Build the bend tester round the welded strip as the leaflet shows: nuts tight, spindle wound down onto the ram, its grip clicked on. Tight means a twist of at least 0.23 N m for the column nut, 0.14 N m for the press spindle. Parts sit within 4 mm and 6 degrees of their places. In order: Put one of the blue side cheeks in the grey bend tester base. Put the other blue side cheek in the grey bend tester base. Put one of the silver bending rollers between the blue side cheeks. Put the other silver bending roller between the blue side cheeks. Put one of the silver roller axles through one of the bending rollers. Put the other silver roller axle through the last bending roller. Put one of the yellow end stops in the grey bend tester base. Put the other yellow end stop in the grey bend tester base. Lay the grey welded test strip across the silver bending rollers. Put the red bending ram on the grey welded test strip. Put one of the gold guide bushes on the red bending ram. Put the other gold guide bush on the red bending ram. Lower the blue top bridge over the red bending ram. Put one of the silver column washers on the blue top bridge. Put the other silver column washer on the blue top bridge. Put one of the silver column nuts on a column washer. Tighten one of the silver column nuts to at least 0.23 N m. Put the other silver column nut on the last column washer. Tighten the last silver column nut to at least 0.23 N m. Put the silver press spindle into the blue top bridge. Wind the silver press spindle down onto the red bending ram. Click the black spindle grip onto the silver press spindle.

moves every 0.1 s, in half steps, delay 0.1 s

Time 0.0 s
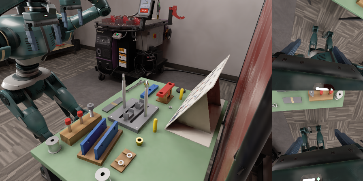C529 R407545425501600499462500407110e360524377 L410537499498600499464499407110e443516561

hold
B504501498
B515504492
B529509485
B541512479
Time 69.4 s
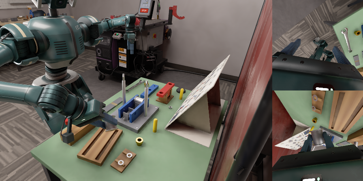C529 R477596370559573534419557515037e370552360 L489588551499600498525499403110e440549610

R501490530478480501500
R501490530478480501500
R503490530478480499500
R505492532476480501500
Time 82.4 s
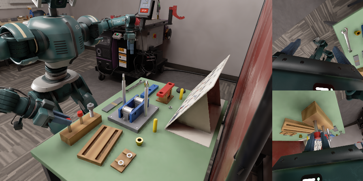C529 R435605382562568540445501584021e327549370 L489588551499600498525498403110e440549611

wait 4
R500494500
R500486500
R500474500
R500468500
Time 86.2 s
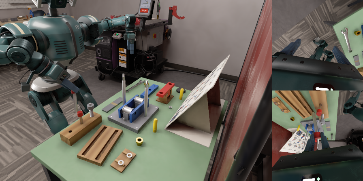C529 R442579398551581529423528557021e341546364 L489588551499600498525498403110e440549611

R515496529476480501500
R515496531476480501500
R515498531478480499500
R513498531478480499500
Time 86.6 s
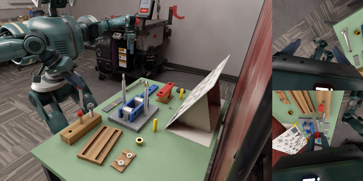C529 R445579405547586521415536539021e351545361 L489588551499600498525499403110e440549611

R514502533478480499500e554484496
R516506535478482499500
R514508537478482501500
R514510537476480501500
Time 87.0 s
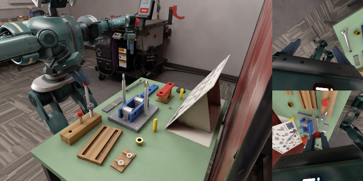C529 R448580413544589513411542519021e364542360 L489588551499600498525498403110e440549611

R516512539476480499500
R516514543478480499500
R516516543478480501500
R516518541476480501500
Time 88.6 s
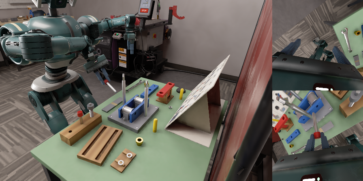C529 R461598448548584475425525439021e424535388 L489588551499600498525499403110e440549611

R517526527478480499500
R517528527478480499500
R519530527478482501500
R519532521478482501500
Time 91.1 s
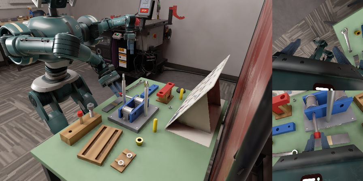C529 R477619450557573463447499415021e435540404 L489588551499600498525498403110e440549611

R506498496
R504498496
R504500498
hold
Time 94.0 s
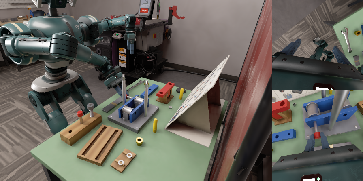C529 R486618445557573463447499415021e434539402 L489588551499600498525498403110e440549611

R514498489
R512498491
R510498494
R506498496
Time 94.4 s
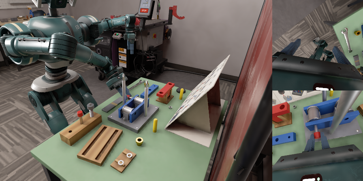C529 R488618443557573463447499415021e433539401 L489588551499600498525498403110e440549611

R502498498498500496500
hold
hold
R502498498
R504498498
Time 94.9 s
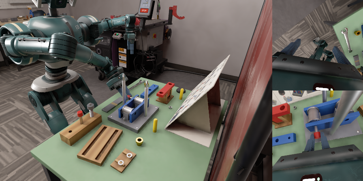C529 R489618443558573463447499415021e433539401 L489588551499600498525498403110e440549611

R506498498
R506498496
R506498496
R506498496
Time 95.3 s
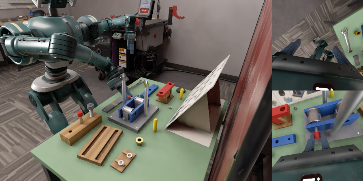C529 R490618442558573463447499415021e433539401 L489588551499600498525498403110e440549611

R506498498
R506498498
hold
R502498500
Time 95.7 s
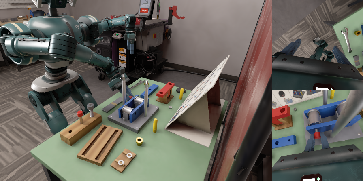C529 R491618441558573463447499415021e433539401 L489588551499600498525498403110e440549611

hold
hold
R504498498
hold
R504500498
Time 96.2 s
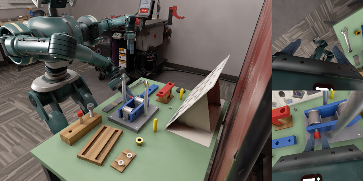C529 R491618441558573463447499415021e433539401 L489588551499600498525498403110e440549611

R506500496
R508500496500500500500
R510500494
R506500496
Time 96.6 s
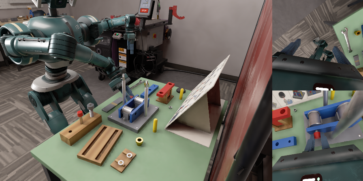C529 R492618440558572463447499415021e433539401 L489588551499600498525498403110e440549611

R504500498
R504500498
hold
hold
R502498498
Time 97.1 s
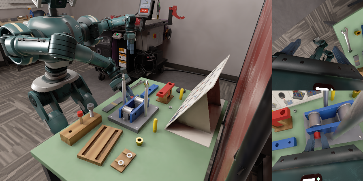C529 R493618440558573463447499415021e433539401 L489588551499600498525498403110e440549611

R504498498
hold
R504500498
R504500496
R504500496
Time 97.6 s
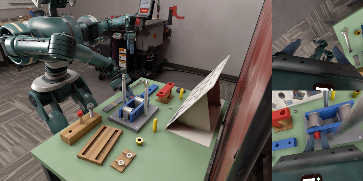C529 R493618440558573463447499415021e433539401 L489588551499600498525498403110e440549611

R504498496
R504498498
hold
R504500496
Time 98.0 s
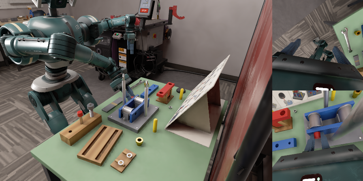C529 R493618440558573463447499415021e433539401 L489588551499600498525498403110e440549611

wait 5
R502500498
R500498500
R498498500
hold
hold
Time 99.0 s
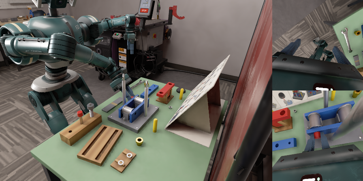C529 R493618440558573463447499415021e433539401 L489588551499600498525498403110e440549611

R500500500500500500514
R500500500500500500510
hold
hold
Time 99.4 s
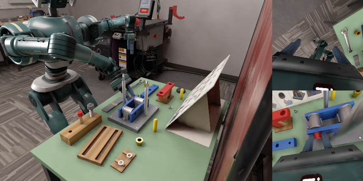C529 R493618440558573463447499415031e433539401 L489588551499600498525498403110e440549611

hold
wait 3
R500502500
hold
hold
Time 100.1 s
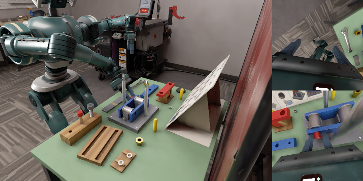C529 R493618440558573463447499415031e433539401 L489588551499600498525498403110e440549611

R492494504
R482486511500500500505
R471478519
R463472524500502500500
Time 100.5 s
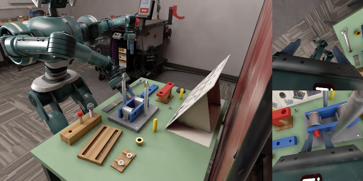C529 R489616442558573463447499415036e433537401 L489588551499600498525498403110e440549611

R453464516506506500500
R446458504512510501500
R446452492516514501500
R447450482522518501505
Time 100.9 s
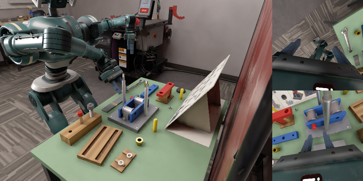C529 R478606444555576465441506419036e429532396 L489588551499600498525498403110e440549611

R449454478524520501500
R453460476524520501500
R463474476524522501497
R471484473526522501500
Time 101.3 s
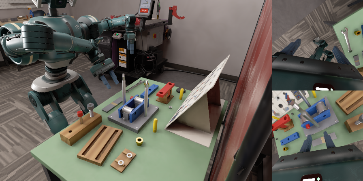C529 R468598439550582472429519432038e419529384 L489588551499600498525498403110e440549611

R475490473526522501500
R477494473526522501500
R477494475526522499500
R477494473524522499500
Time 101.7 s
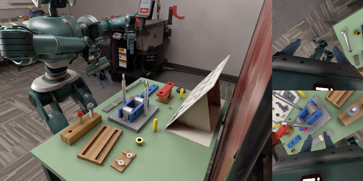C529 R463595433546587481419532450038e408532374 L489588551499600498525498403110e440549611

R479494473524520501500
R479496475526520501500
R479496475526522499500
R477494473524522501500
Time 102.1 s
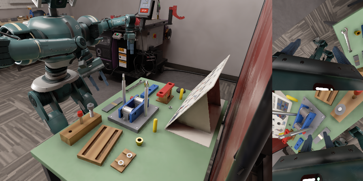C529 R458594428544589491413540471038e395535367 L489588551499600498525498403110e440549611

R479492473524520501500
R479492473526522501500e435508479
R479492475526522501500
R479492475524522499500
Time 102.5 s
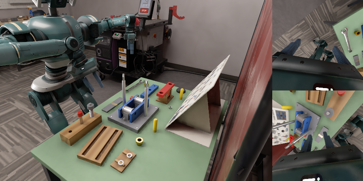C529 R454591422543590502410543494038e380537362 L489588551499600498525498403110e440548611

R479494475524520499500
R479492473526520501500
R479492473526522501500
R479496473524522499500
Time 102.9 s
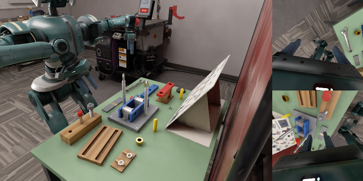C529 R449589416544589512411542518038e365541360 L489588551499600498525498403110e440548611

R479498473524522499500
R481500473526520501500
R483504471526520501500
R483506471524522501500
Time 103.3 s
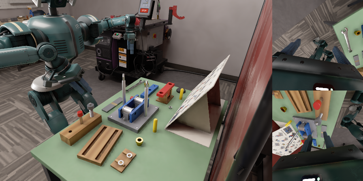C529 R445589410547585522416536540038e351544361 L489588551499600498525498403110e440548611

R483506471524522501500
R483508471526520499500
R483508471526520499500
R485508471524522501500
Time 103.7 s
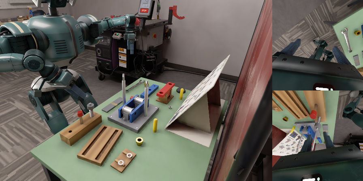C529 R442590404551581529423528557038e342546363 L489588551499600498525498403110e440548611

R485508471524522501500
R483508469526522499500
R483508469526520499500
R483510471524520501500
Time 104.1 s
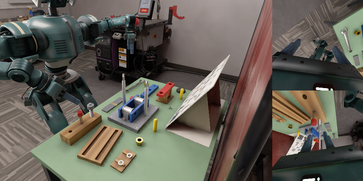C529 R438592395557573537435513575038e330547368 L489588551499600498525498403110e440548611

R487512473522520501500
R491516478520518499500
R504528492514512499500
R514536505
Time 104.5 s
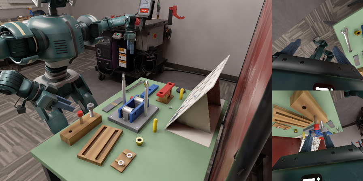C529 R436595391562568539445502584038e326547371 L489588551499600498525498403110e440548611

R514532509
R510522508
R506512506
R504506502
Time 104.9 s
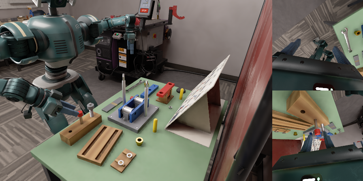C529 R439601392562568539446501584038e330548368 L489588551499600498525498403110e440548611

R502504502
hold
hold
R500500500
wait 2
R502502502
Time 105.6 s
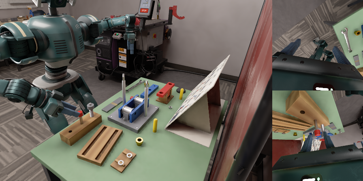C529 R439602393562568539446501584038e330548368 L489588551499600498525498403110e440548611

R506504504500500500503
R508508504
R510510506500500500496
R510510508
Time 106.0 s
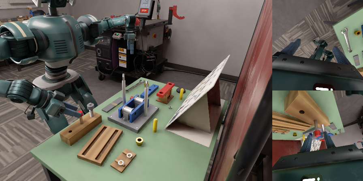C529 R441603394562568539446501584038e332549367 L489588551499600498525498403110e440548611

R510510506
R508508504
R506504504
R502502502
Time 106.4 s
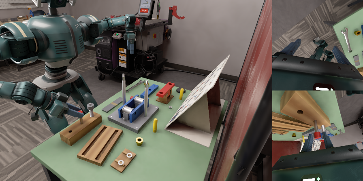C529 R443605395562568539446501584035e335550366 L489588551499600498525498403110e440548611

R500502500
hold
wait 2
R500500500500500500466
hold
